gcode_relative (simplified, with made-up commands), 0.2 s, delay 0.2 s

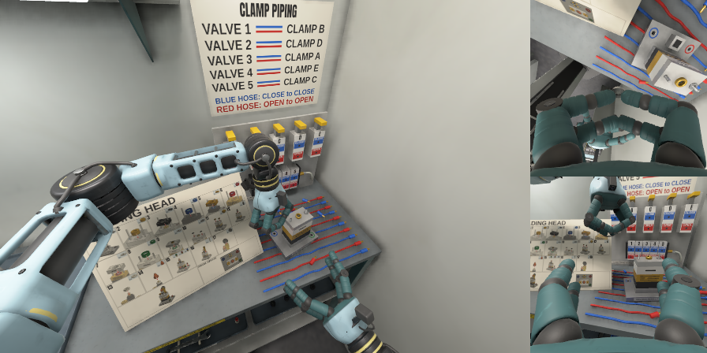R 357 -65 1011, 76 64 7, 64 -77 0, 112, tips 19 -66 131, 19 66 131, -19 66 131, -19 -66 131. L 448 36 1051, -14 -19 -97, 86 -50 -2, 5, tips 19 10 108, 19 -11 108, -19 -6 108, -19 6 108. Base. Camera 137 13 1471, 77 12 -62, 16 -99 0

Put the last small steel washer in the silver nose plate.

T1 G91 G1 X-0.4 Y0.1 Z0.1
T2 G91 G1 X-0.4 Y0.1 Z0.2 A0.0 B0.0 C0.0 S0.0
M100 (base) 8.8 -10.0 0.0
